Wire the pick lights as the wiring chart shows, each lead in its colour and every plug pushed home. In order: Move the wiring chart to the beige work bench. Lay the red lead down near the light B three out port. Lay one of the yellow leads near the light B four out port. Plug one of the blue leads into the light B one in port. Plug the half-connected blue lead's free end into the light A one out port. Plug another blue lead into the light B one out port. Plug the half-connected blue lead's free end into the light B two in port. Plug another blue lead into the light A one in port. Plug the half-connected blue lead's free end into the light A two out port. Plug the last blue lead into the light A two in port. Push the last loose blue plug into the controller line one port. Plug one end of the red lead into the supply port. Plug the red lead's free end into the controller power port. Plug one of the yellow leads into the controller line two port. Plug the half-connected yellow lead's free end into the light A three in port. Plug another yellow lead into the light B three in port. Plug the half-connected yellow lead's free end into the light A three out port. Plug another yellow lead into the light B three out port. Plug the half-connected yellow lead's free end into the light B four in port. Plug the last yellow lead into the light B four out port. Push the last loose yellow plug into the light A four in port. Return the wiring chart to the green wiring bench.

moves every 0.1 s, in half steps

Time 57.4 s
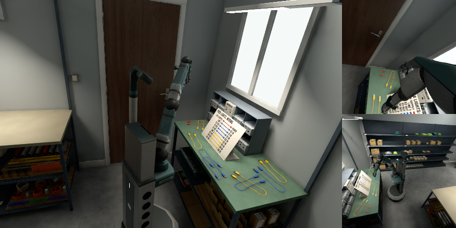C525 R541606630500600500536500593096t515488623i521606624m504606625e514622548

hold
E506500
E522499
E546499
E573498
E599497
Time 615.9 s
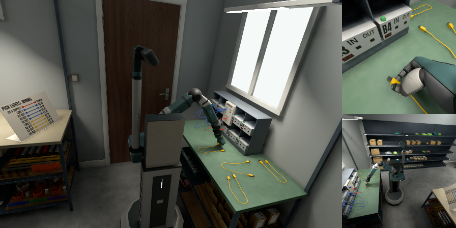C525 R632726604502577564560550437003t516534624i516559625m507545563e555607568

R514510512
R506506506
R502502501t501507498i501494498
R502502501t500503499i500499499
Rt500499500i500502500
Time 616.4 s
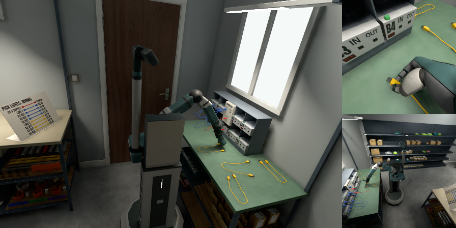C525 R634727606502577564561550438005t516532624i516559625m507545562e556609569

Rt500498500i500504501
Rt500496500i499506501
Rt500490499i499515500m500499505
Rt499490499i499517500m500499504
Rt499494500i499518501m500499507
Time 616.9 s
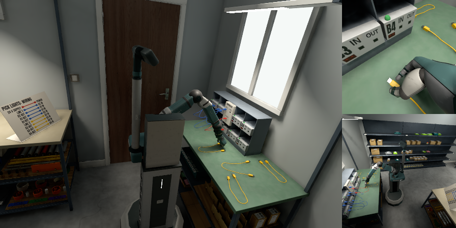C525 R634727606502577564561550438016t516523624i516564623m507544566e556609569

Ri499517501m500500504
Ri499517502m500500506
R501502498t500501500i498517502m500500505
R501490494i498517502
R501476489500502500500i498517502
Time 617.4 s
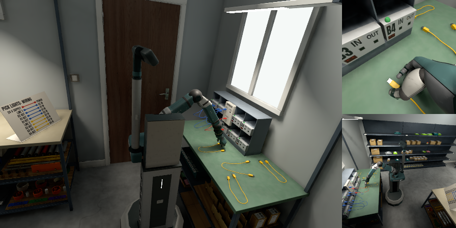C525 R634725606502577564561549438022t515521624i516573625m507544574e555608568

R499462486500504500500i498513501
R498454483i500499501
R498456483500502500500i501490500
R498464487500502500500i501488500
R498480495
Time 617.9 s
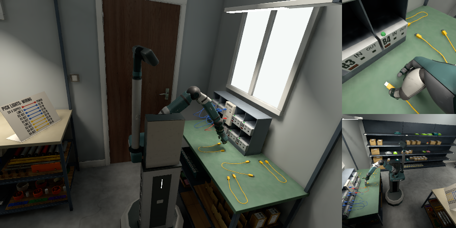C525 R634716602504577564559549436024t515521624i515578626m507544574e550601565

hold
R500500500
hold
R498498504500498500500
R483496527496488498500
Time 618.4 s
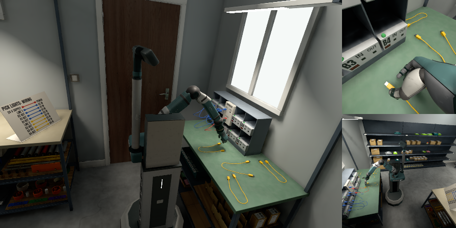C525 R633714602503577563560549437022t515521624i515573626m507544574e550601565

R466494554495474497500
R448490579492460493500
R434488596490450490500
R423490601490446490500
R416490600490446490500
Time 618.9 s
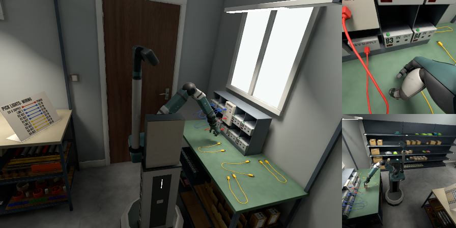C525 R616711624484583553585539464022t515521624i515573626m507544574e543598572

R409488597490444490500
R405486592488444489500
R400486589489442487500
R397486585491442486500
R391488580490442485500
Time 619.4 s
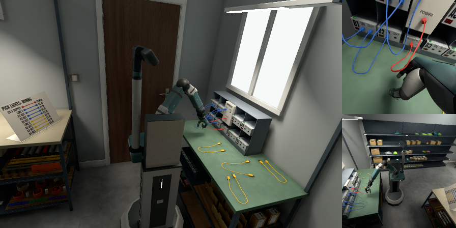C525 R593709644472590534596527506022t515521624i515573626m507544574e532593580

R386488573490442485500
R381490565491440484500
R376490561491438484500
R374488557492438482500
R372488552494438481500
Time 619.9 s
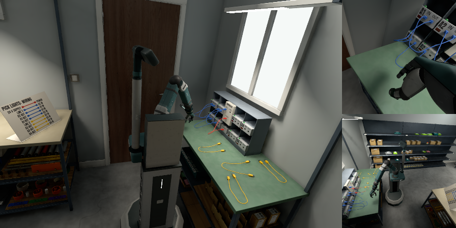C525 R559706661476597507578514561022t515521624i515573626m507544574e519589584

R368490543494436481500
R367490535495436479500
R363490526495434479500
R362490521496432478500
R359488513497432476500
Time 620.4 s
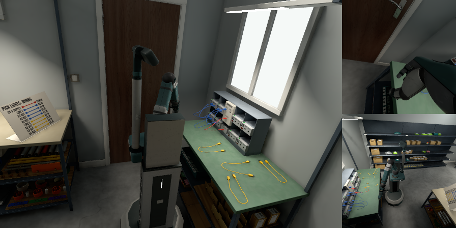C525 R529703667495600495535507593022t515521624i515573626m507544574e505586583

R359488504499432477500
R359488497500430475500
R359488488502430476500
R363488481504430475500
R368490472505430473500
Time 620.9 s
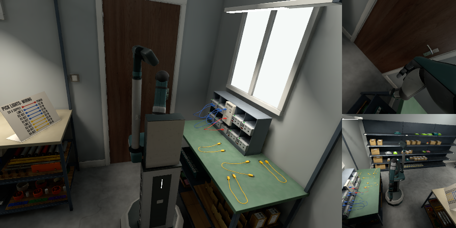C525 R495700665523597502472505596022t515521624i515573626m507544574e493582578

R370490464507430474500
R373488461507430474500
R377486454510430473500
R380488449512430474500
R384490442513430475500
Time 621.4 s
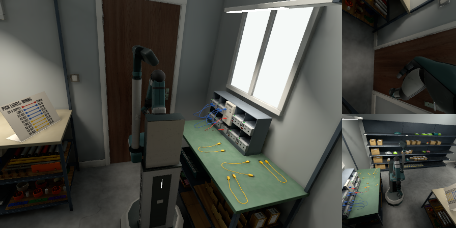C525 R461696654537586534417514554022t515521624i515573626m507544574e486579568

R386490437515430476500
R392490431517432477500
R402490429517434477500
R422492438514446483500
R441494453511460488500
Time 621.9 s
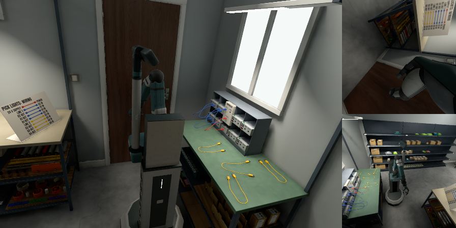C525 R437693639525572565404529505022t515521624i515573626m507544574e484578560

R462496468508476493500
R480498482504488497500
R490500490
R496500495500498500500
hold
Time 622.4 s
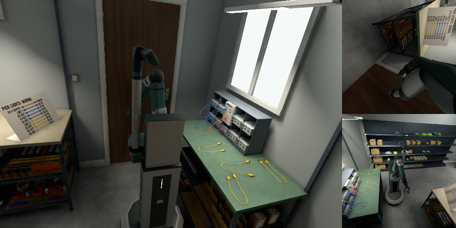C525 R433692636520569569405531497022t515521624i515573626m507544574e484578558

hold
E501500
E513499
E535497
E563494
E593491
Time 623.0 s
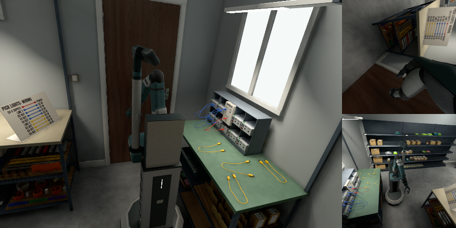C525 R433692636520569569405531497022t515521624i515573626m507544574e484578558

E619488
E641486
E655485
E664484
E664484
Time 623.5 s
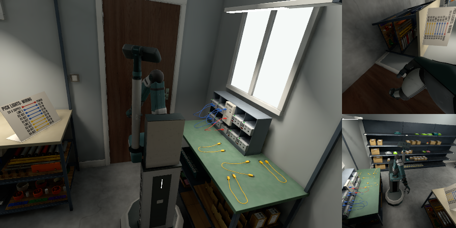C525 R433692636520569569405531497022t515521624i515573626m507544574e484578558

E657485
E643486
E623488
E597491
E566494
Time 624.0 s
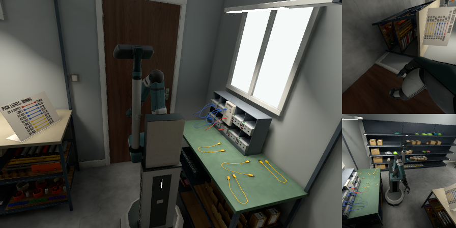C525 R433692636520569569405531497022t515521624i515573626m507544574e484578558

hold
hold
hold
hold
hold
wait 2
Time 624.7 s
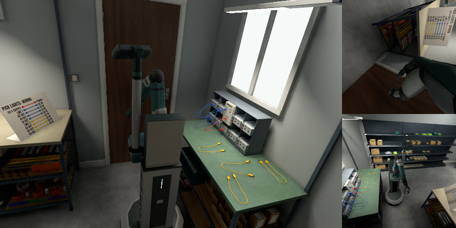C525 R433692636520569569405531497022t515521624i515573626m507544574e484578558

B499500500
B492500500
R500500500 B482500500
B472500500
B462500500
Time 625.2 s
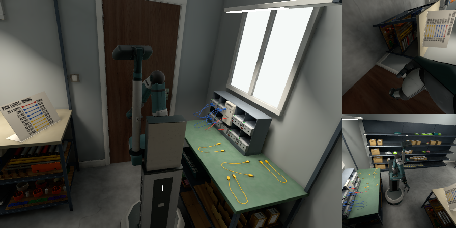C525 R435692627520569569405531497022t515521624i515573626m507544574e486578551

B453500500
B446500500
B441500500
B436500500
B434500500
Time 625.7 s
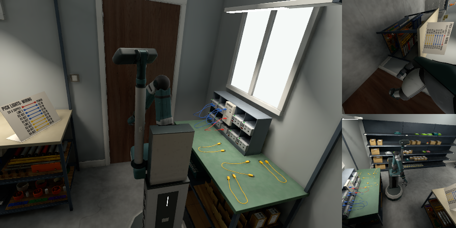C525 R444692597520569569405531497022t515521624i515573626m507544574e494578522

B433500500
B434500500
B437500500
B442500500
B447500500
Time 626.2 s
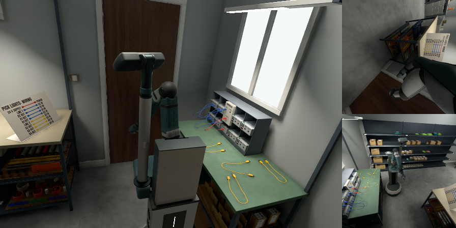C525 R453692567520569569405531497022t515521624i515573626m507544574e504578489

B455500499
B464500499
B474500500
B484500500
hold
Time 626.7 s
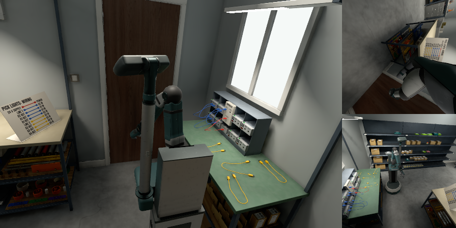C525 R459692549520569569405531497022t515521624i515573626m507544574e509578472

B499500496
B500500489
B500500481
B500500474
R502500501 B500500467
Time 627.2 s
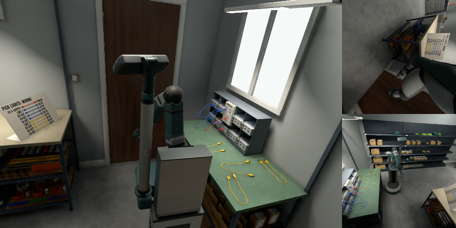C525 R465692554525569568405531503022t515521624i515573626m507544574e511578472

R502500501 B500500459
B500500453
B500500447
B500500442
R502500501 B500500437
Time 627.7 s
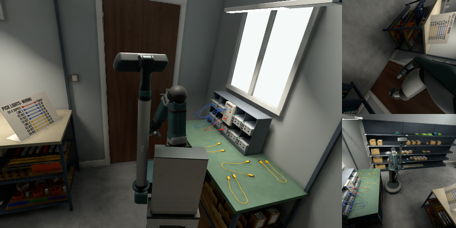C525 R488692563538569561407531522022t515521624i515573626m507544574e516578474

B500500432
B500500428
B500500425
B500500422
B500500419
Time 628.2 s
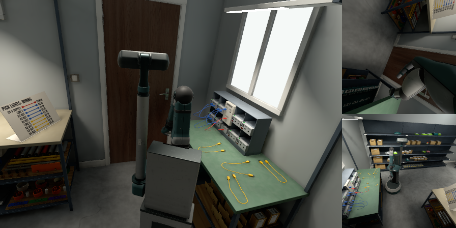C525 R518692568552569550416531544022t515521624i515573626m507544574e524578475

B500500417
B500500417
B500500417
B500500417
B500500418
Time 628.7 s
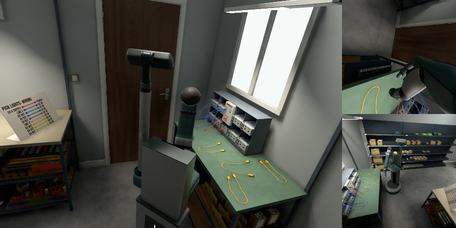C525 R557692563565569531434531568022t515521624i515573626m507544574e533578473

B500500420
B500500422
B500500426
B500500429
B500500434
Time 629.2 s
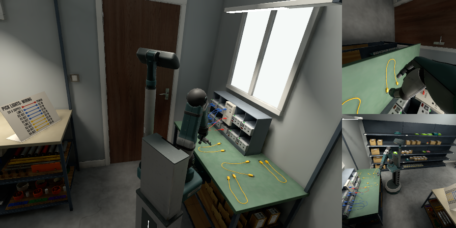C525 R592692546571569509458531585022t515521624i515573626m507544574e540578469

B500500439
B500500444
B500500450
B500500456
R500500500 B500500463
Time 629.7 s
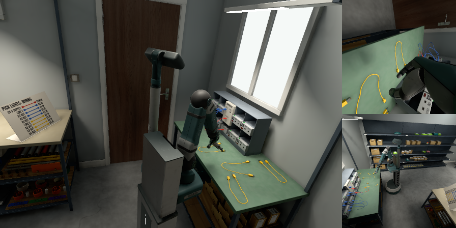C525 R610692531572569495476531592022t515521624i515573626m507544574e545578464

B500500470
B500500477
B500500484
R498500501 B500500492
B504500498
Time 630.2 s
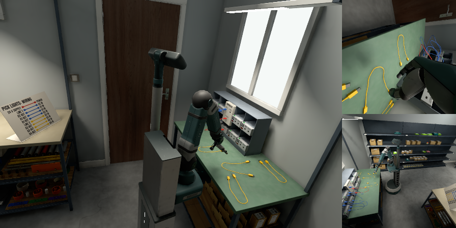C525 R615692526571569491482531593022t515521624i515573626m507544574e546578463

B514500501
B524500501
B525500500
B515500500
hold
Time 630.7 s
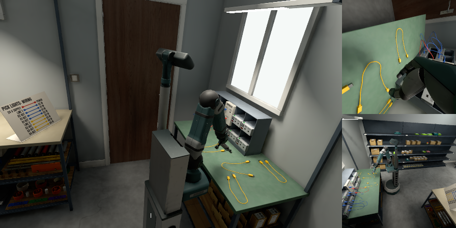C525 R624693530571570491482531593022t515521624i515573626m507544574e555578467

hold
hold
hold
hold
R499498499
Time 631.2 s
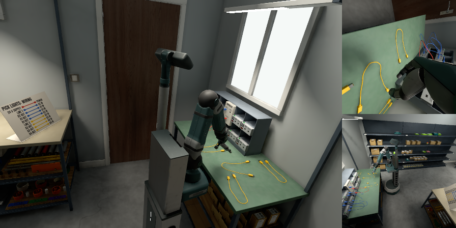C525 R623692530571569491482531593022t515521624i515573626m507544574e555578467

hold
hold
hold
R498504534503494497500
R496508571507486493500
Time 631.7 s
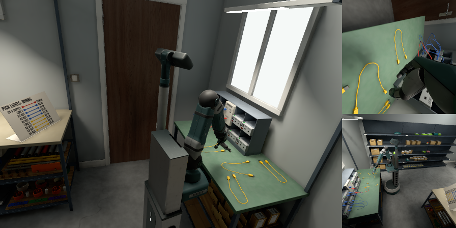C525 R623692532572569493480530593022t515521624i515572626m507544574e555578468

R495514593510484491500
R490514603513482491500
R486514613513482491500
R485516618513482491500
R484518622516482491500
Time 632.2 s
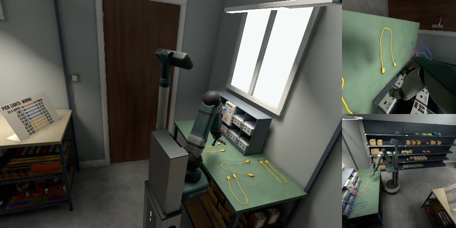C525 R622697564578562513467522592022t515521624i515572626m507544574e564584485

R484518622516484491500
R484516622516486491500
R484518620515486492500
R486524607515488492500
R491532592513492494500
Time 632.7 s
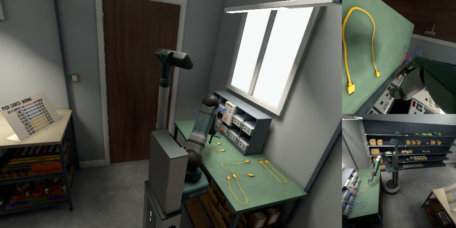C525 R620702595579553530457513589022t515521624i515572626m507544574e568596505

R498546566510494496500
R503556543
R506554524
R507546510501500499500
R504532502
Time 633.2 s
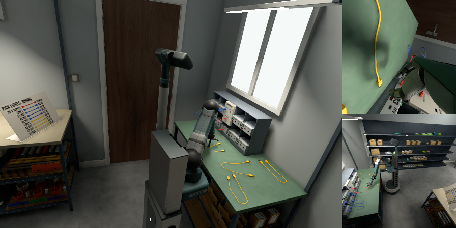C525 R621715604580551533456511589022t515521624i515572626m507544574e573608516

R501518499
R500506500
hold
hold
R508508503501502501500
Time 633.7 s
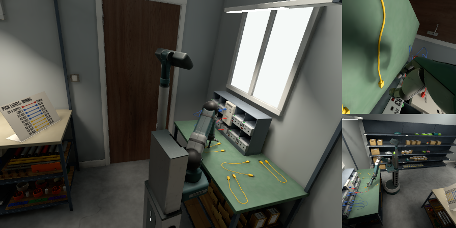C525 R622717604580551533457511589022t515521624i515572626m507544574e573610518

R518518508
R528526513500502500500
R530532513500504500500
R529530511
R525528510500502500500
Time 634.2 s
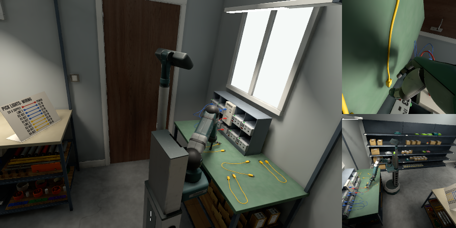C525 R629724607581551530459510591022t515521624i515572626m507544574e577618521

R518522508500502500500
R512518505
R508514503
R507512502
R504506502
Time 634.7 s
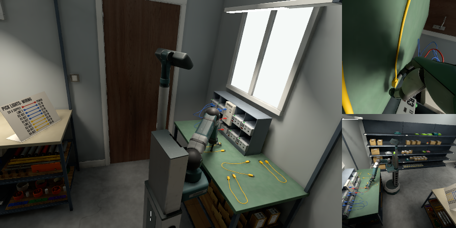C525 R632728608581551529460510591022t515521624i515572626m507544574e580623523

R501504499500500500500
Rt500504500i500493500
hold
Rt500504500i501493499
R501502499t500504500i501492499
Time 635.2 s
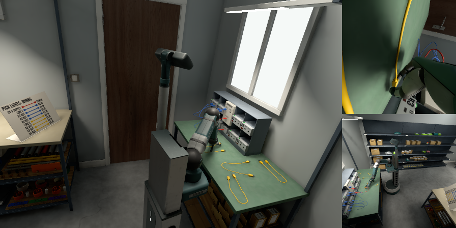C525 R632729608581550530460510591015t515525624i515567626m507544574e580623524

Rt500504500
Rt500504500
Rt500504500i501495500
Rt500504500i501495500
Rt500504500i501494500
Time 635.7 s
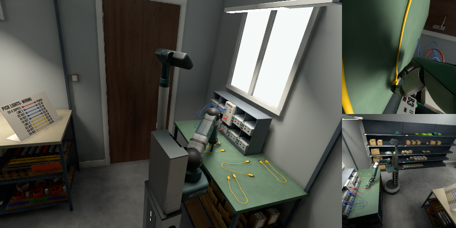C525 R632729608581550530460510591007t515531624i515561626m507544574e580623524

Rt500505500i501493500
Rt500503499i501495498
Rt501511496i502487495m500500498
Rt502518493i504481491m500500497
Rt502520492i504479491m500500497
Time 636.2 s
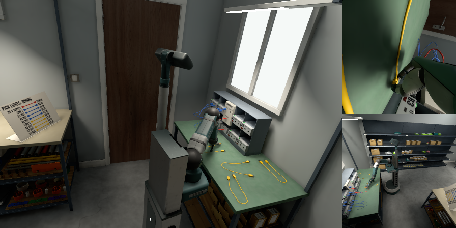C525 R632728608581550530461510591003t516533624i516559625m507544572e580623523

Rt502520493m500500497
Rm500500497
Rt502518494m500500497
R500500497m500500497
R499488499
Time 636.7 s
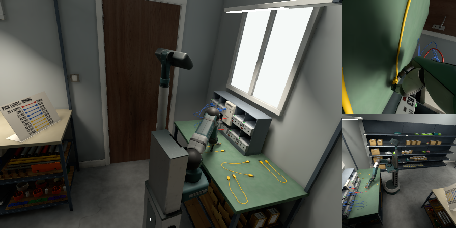C525 R632728608581551529461510591003t515534624i518559625m507544568e580623523

R500472500m500500497
R501456501t502513496i501485495m500500497
R503450500t502507498i500490497m500500497
R504446502m500501497
R506448503
